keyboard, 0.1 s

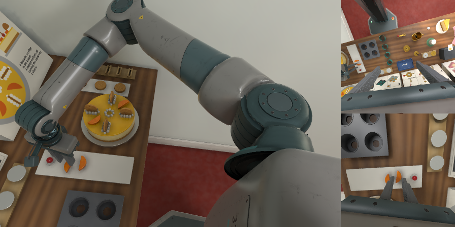R -255 745 282, 0 100 0, -96 0 27, 29. L -265 369 -176, 0 100 0, -17 0 -98, 128. Base. Camera 801, 11 83 55, 99 -13 0

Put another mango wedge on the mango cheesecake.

R> a2 f6 s1
